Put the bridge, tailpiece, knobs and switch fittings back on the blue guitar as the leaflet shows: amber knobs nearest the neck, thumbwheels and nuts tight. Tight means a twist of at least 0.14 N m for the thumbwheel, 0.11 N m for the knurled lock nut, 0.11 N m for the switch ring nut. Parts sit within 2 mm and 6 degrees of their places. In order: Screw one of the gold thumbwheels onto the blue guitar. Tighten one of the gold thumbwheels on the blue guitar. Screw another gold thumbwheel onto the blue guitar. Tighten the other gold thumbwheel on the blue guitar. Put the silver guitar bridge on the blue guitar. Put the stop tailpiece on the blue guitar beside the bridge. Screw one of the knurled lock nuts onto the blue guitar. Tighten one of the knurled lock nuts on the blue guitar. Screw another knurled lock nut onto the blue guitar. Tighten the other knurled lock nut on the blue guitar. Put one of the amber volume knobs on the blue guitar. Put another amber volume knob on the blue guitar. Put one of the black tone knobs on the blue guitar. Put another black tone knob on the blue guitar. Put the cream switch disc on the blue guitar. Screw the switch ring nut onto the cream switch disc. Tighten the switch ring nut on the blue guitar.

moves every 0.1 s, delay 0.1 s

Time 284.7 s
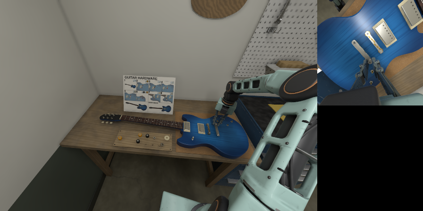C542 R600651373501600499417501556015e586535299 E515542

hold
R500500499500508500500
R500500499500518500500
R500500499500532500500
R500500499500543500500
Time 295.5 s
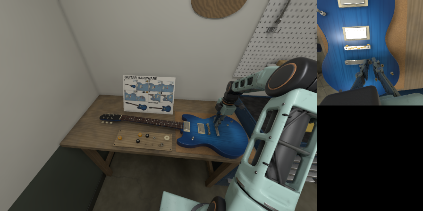C542 R600651373500600500512500599014e575532304 E515542

R499499499500541500500
R499499500499541500500
R499499500499541500500
R499499500500542500500
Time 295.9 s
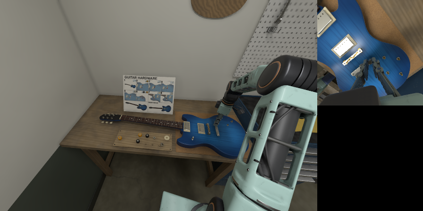C542 R599651373499600500569501573014e570532306 E515542

R500499500500541500500
R500499500500541500500
R500499500500541500500
R500499500500542500500
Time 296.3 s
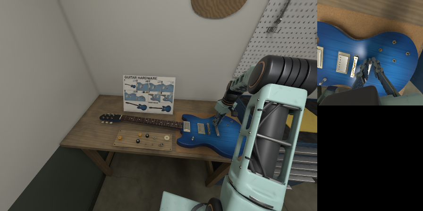C542 R599651373499600500598501519014e566532308 E515542

R500499500500541500500
R500500500500541500500
R500500500500542500500
R500500500500541500500
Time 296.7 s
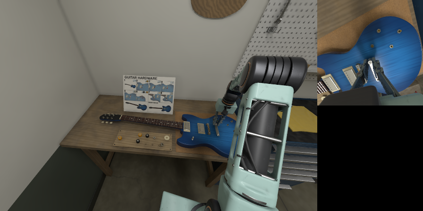C542 R599651373499600501591501458014e561532311 E515542

R500500500500542500500
R500500500500542499500
R500500500500542499500
R500500500500491500500
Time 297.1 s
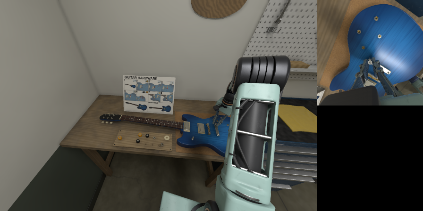C542 R599651373501600501549501413015e556533313 E515542

hold
hold
hold
hold
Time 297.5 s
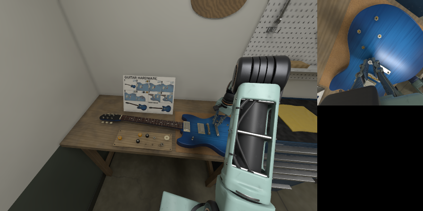C542 R599651373500600501562501422014e559533312 E515542

hold
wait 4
R500500500500500500490
hold
hold
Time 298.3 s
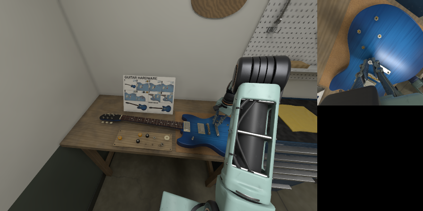C542 R599651373500600501562501422014e559533312 E515542

R500500500500502500500
R500500500500503500500
R500500500500503500500
R500500501500503500500
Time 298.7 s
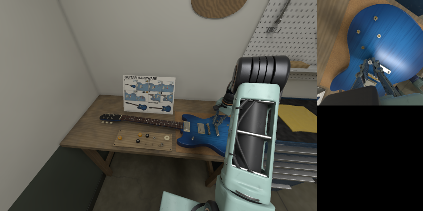C542 R599651373500600501560501420014e558533312 E515542

R500500501500504500500
R500500500500504500500
R500500500500503500500
R500500501500503500500
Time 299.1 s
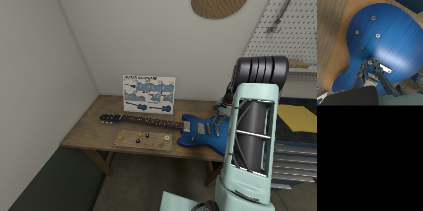C542 R599651373500600501556501417014e558533312 E515542

hold
R500500501500502500500
hold
hold
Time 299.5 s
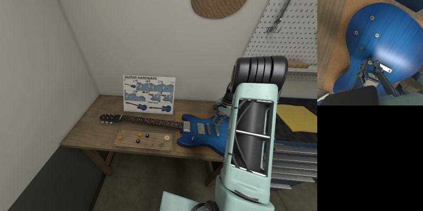C542 R599651373500600501554501416014e558533313 E515542

R500500500500501500500
hold
R500499500500502500500
R500499500500503500500
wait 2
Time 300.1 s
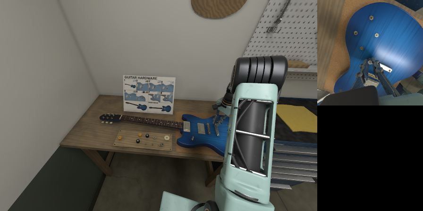C542 R599651373500600501552501415014e558533313 E515542

hold
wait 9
R500499500501502500500
R500499500500503500500
R500499500500504500500
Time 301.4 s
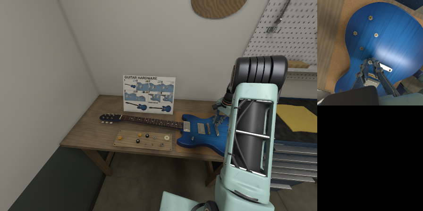C542 R599651373500600501551501414014e558533313 E515542

R500499500500504500500
R500499500500503500500
hold
R500499500500502500500
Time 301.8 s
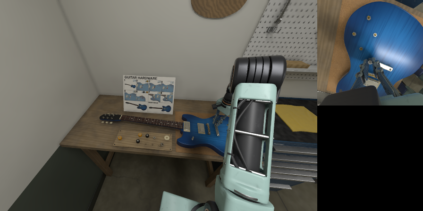C542 R599651373500600501548501412014e557533313 E515542

hold
R500499500500502500500
R500499500500502500500
R500499500500502500500
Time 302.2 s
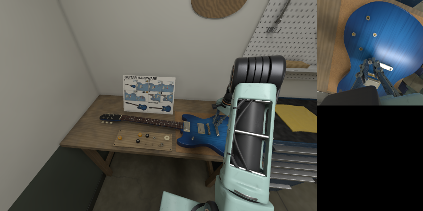C542 R599651373500600501546501411014e557533313 E515542

R500499500500502500500
hold
R500499500500502500500
hold
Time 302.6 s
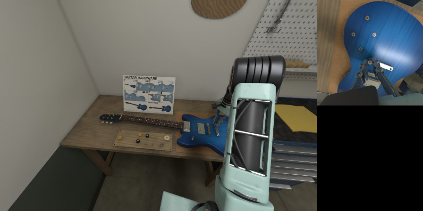C542 R599651373500600501545501411014e557533313 E515542

R500499500500502500500
R500499500500503500500
R500499500500503500500
R500499500500503500500
